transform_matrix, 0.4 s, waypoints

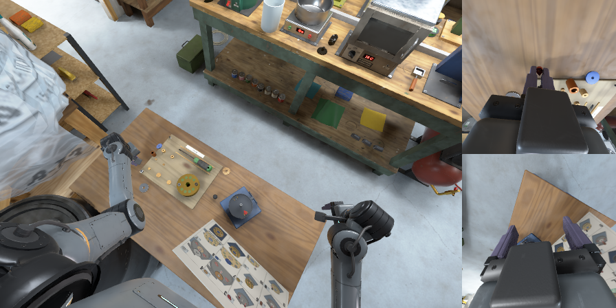R 401 -245 252, 0 0 -100, -86 -51 0, 94. L 290 594 36, 0 0 -100, 97 -26 0, 12. Base. Camera 210 27 965, 33 18 -93, 47 -88 0
right matrix: 0.515 -0.857 -0.001 0.401 -0.857 -0.515 0.001 -0.245 -0.001 0.000 -1.000 0.252; gripper: 0.094
left matrix: 0.258 0.966 0.001 0.290 0.966 -0.258 -0.002 0.594 -0.002 0.001 -1.000 0.036; gripper: 0.012
base: 0.000 0.000 0.000

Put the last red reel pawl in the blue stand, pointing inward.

left matrix: 0.328 0.945 0.002 0.309 0.945 -0.328 -0.004 0.442 -0.003 0.003 -1.000 0.071; gripper: 0.000
